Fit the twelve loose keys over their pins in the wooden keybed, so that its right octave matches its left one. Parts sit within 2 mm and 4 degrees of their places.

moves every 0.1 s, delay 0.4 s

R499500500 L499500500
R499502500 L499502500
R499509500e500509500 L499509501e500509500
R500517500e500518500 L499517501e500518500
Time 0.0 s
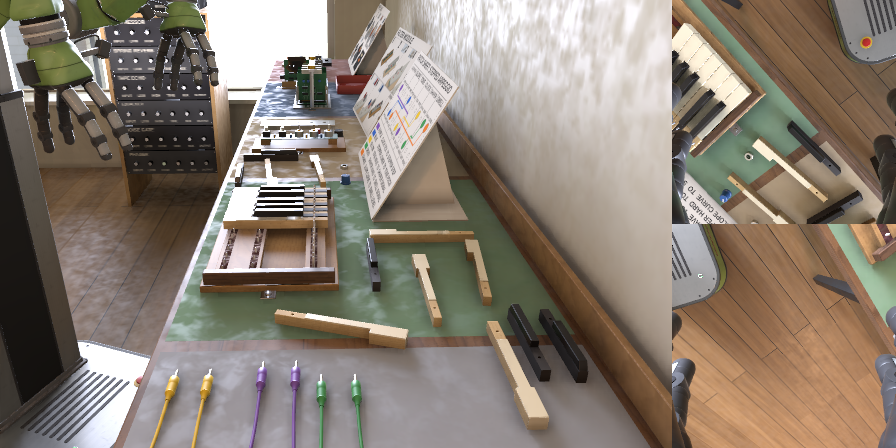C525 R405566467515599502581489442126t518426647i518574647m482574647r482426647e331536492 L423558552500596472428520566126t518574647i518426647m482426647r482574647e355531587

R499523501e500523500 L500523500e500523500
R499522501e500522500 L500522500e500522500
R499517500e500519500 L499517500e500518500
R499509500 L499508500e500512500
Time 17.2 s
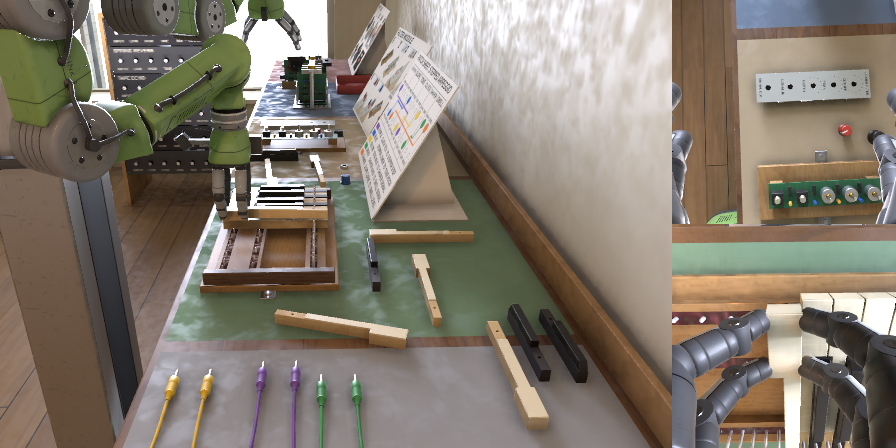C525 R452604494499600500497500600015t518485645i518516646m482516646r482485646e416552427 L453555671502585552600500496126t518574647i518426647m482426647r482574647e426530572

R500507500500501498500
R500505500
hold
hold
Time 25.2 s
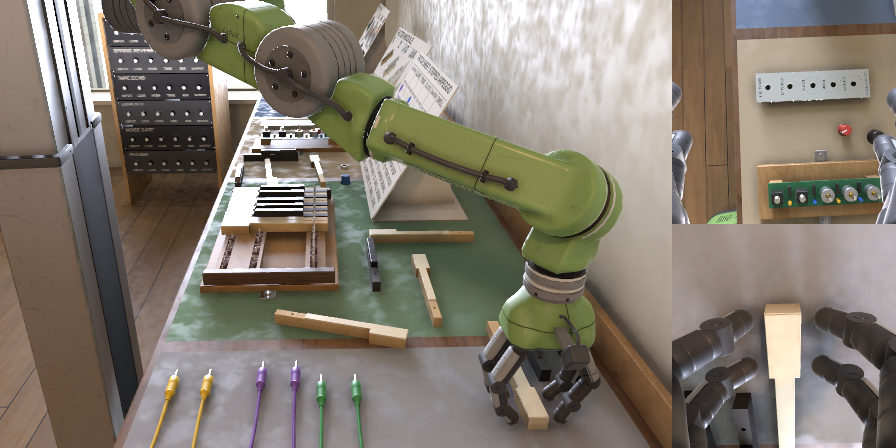C525 R555617385500600502400500498038t518473646i518527646m482527647r482473646e492529421 L453555671502585552600500496126t518574647i518426647m482426647r482574647e426529572

Rt500504500i500495500m500494499r500504500
Rt500504500i500495500m500495500r500504500
Rt500504500i500495500m500496500r500504500
Rt500504500i500495500m500496500r500504500
Rt500504500i500495500m500495500r500504500
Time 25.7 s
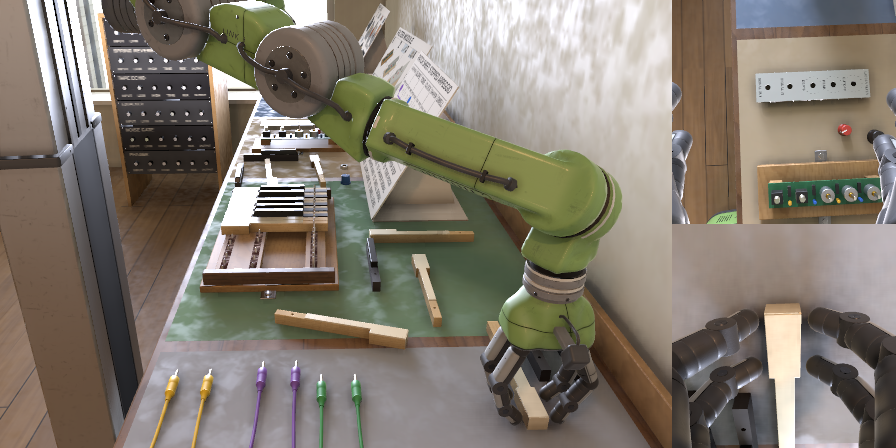C525 R555617385500600502400500498029t518478646i518523646m482522646r482477646e492529421 L453555671502585552600500496126t518574647i518426647m482426647r482574647e426529572

R499496500t500499500i500501500m500501500r500504500
R499491500t500506497i500490496m500491496r500508497
R499482500t500519492i500473487m500474487r500525488
R499472500t500529485i500460476m500460476r500538477
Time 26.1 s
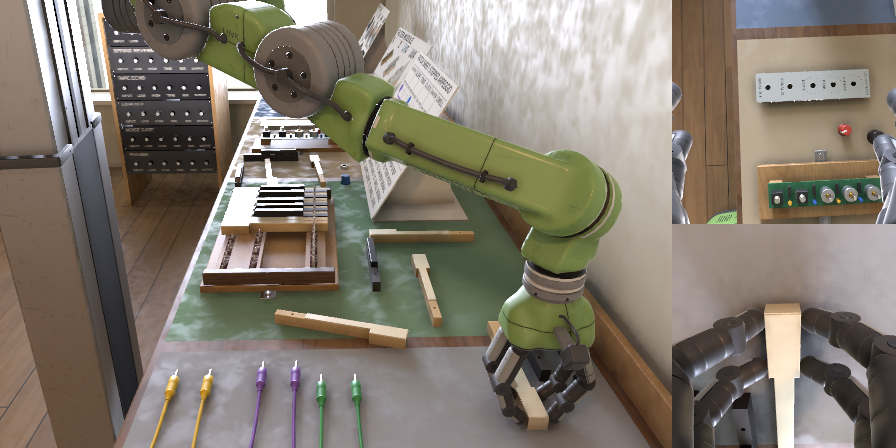C525 R555617385500600502400500498020t518482647i518518647m482518647r482481646e492529421 L453555671502585552600500496126t518574647i518426647m482426647r482574647e426529572

R498474500t500530483i500458473m500458473r500541474
R498485500
Rm500460474
Rt500529484r500540475
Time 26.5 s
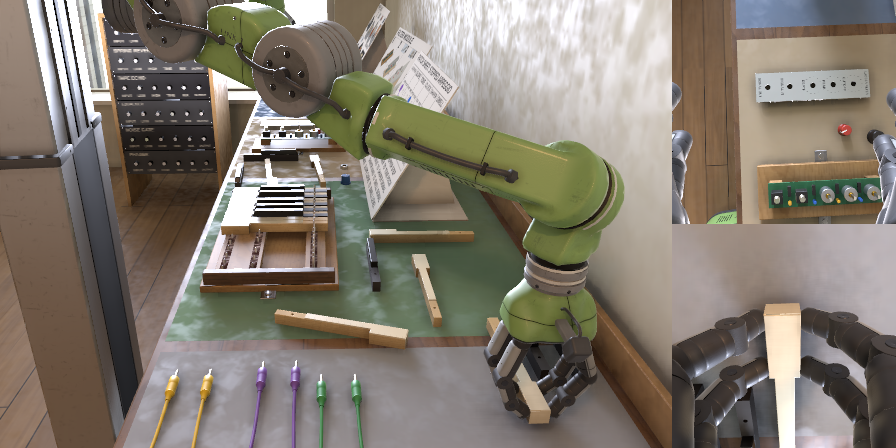C525 R555612384500600501400500498016t518483646i518516646m482516646r482483646e490529422 L453555671502585552600500496126t518574647i518426647m482426647r482574647e426529572

hold
R500491503
R499477509500501500500
R499470522500504500500
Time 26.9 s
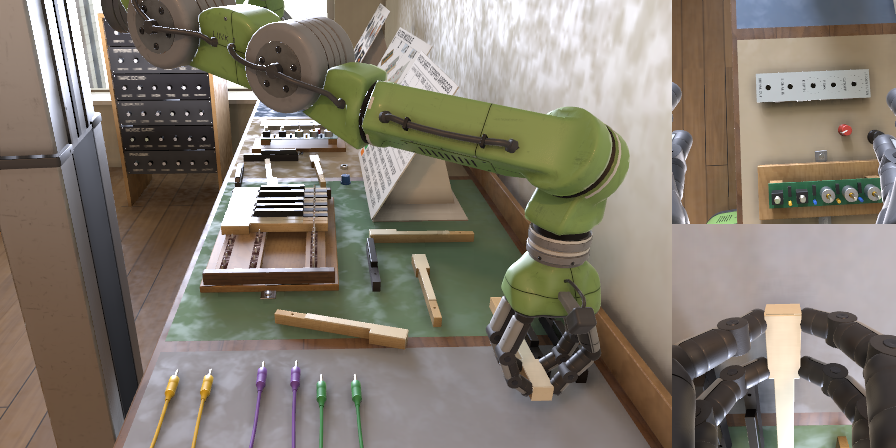C525 R555607384500600501400500498015t519484645i518516646m482515645r482484645e489528422 L453555671502585552600500496126t518574647i518426647m482426647r482574647e426529572

R499474538500507500500
R498484552500510501500
R496493558500511501500
R494498559500512501500
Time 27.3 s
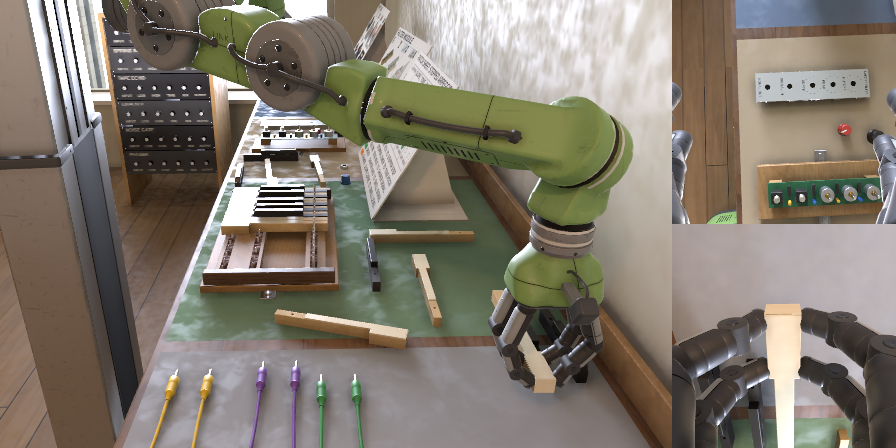C525 R555601387500600501400500499015t519484645i518516646m482515645r482484645e487528425 L453555671502585553600500496126t518574647i518426647m482426647r482574647e426529572

R491500558501512501500
R488500557501512500500
R485500556501512500500
R481500556501513501500
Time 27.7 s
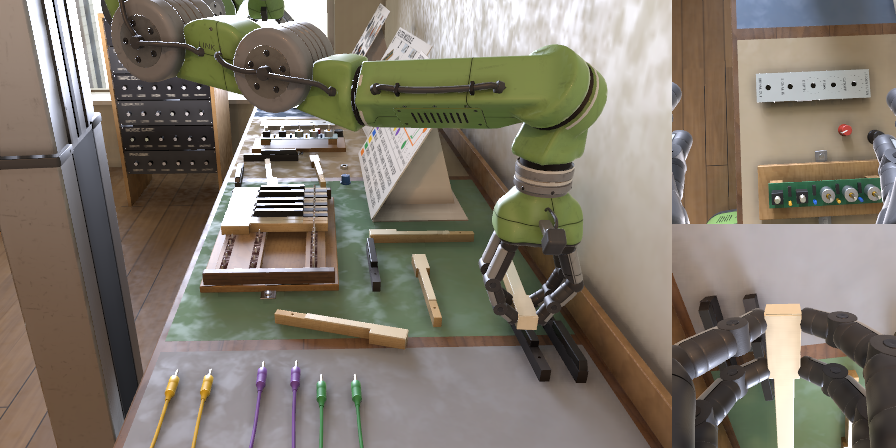C525 R554596408500600500401500513015t519484645i518516646m482515645r482484645e481533437 L453555671502585552600500496126t518574647i518426647m482426647r482574647e426529572

R478500554500513501500
R476500553500513501500
R473501551501513501500
R470501550501514501500
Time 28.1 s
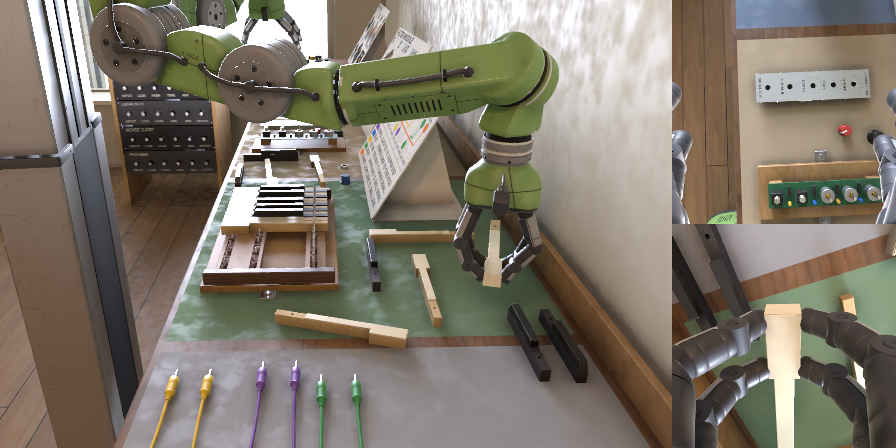C525 R549595431501600500405501530015t519484645i518516646m482515645r482484645e473538447 L453555671502585552600500496126t518574647i518426647m482426647r482574647e426529572

R467501549501514500500
R464501546501514500500
R461500543501514501500
R458500540501515501500
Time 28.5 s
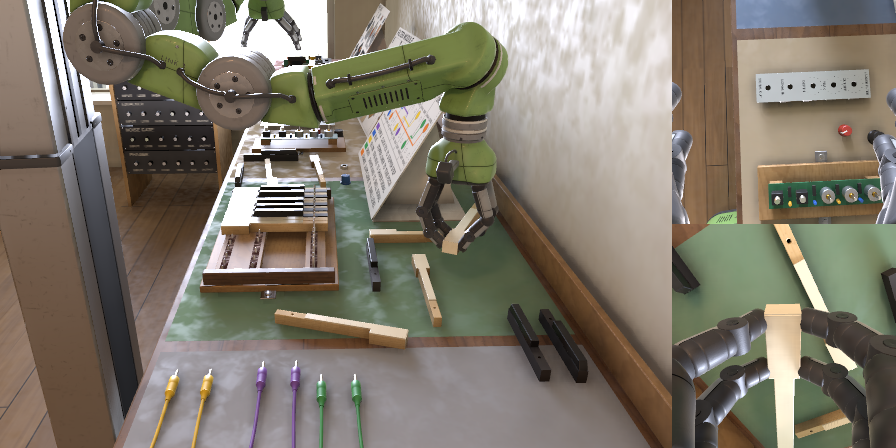C525 R539595453500600500412500548015t519484645i518516646m482515645r482484645e462543455 L453555671502585552600500496126t518574647i518426647m482426647r482574647e426529572

R456500538501516501500
R453501534501516501500
R450501531501516501500
R447500526501516501500
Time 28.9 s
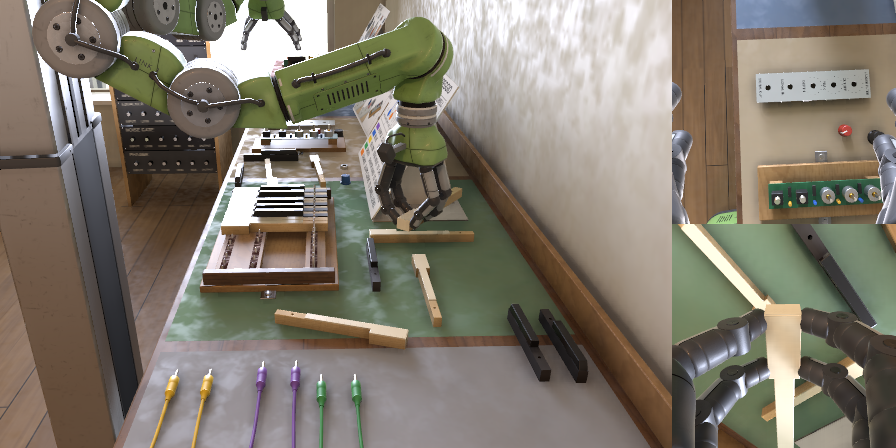C525 R524595472501600500424501565015t519484645i518516646m482515645r482484645e448547458 L453555671502585552600500496126t518574647i518426647m482426647r482574647e426529572

R446500521500517502500
R445501516500518502500
R442501513501518501500
R441501507501518501500
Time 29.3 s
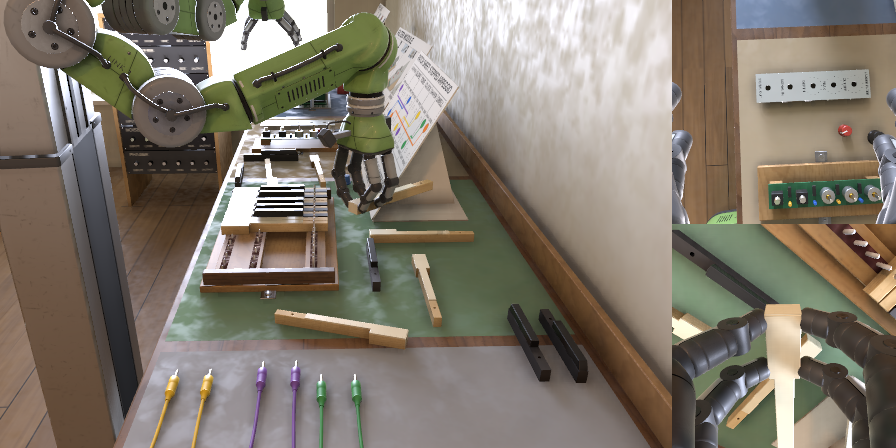C525 R504595486501600500440501580015t519484645i518516646m482515645r482484645e434550456 L453555671502585552600500496126t518574647i518426647m482426647r482574647e426529572

R441501500501519501500
R441502494500520502500
R442503488500521502500e479492455
R454509487501517502500e485492459
